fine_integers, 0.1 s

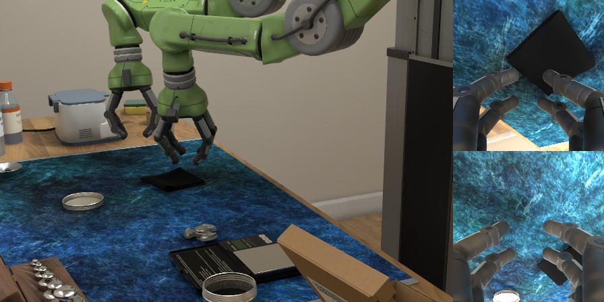R 358 -440 69, 0 17 -99, -92 38 6, 38, tips 18 -29 146, 18 25 145, -18 25 145, -18 -25 145. L 297 -270 58, -14 -19 -97, 83 -55 -1, 27, tips 18 24 146, 18 -19 146, -18 -19 146, -18 19 146. Camera 707 982 439, -35 -90 -28, -93 37 -2
35836,-44024,6921,-16867,25297,2136,3751,1843,-2891,14630,1842,2460,14513,-1842,2461,14513,-1842,-2458,14514,29662,-27008,5786,26584,14271,-3244,2668,1842,2360,14644,1842,-1908,14622,-1842,-1908,14622,-1842,1913,14622

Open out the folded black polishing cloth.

35880,-43851,6410,-17381,24849,2117,4389,1843,-3035,14678,1842,3041,14572,-1842,3042,14572,-1842,-3043,14571,29656,-27298,5401,26437,14334,-3264,1990,1842,1860,14544,1842,-1308,14422,-1842,-1308,14422,-1842,1313,14422
